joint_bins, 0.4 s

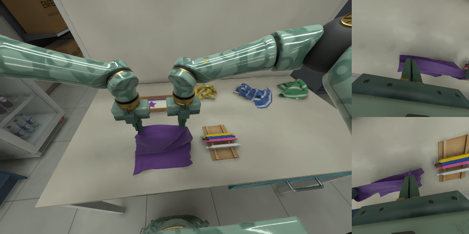R joints 117 20 -113 102 -101 83 -127, 463 -61 932, -1 0 -100, 0 -100 0, 2. L joints 124 25 -123 108 -95 75 -128, 459 110 932, -1 0 -100, 0 -100 0, 2. Torso joints 276. Base. Head -6 49. Camera 170 -8 1308, 66 -6 -75, -10 -100 0

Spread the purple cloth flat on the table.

111 117 121 90 128 121 106 0 108 116 123 90 129 121 108 0 128 128 128 128 128 128
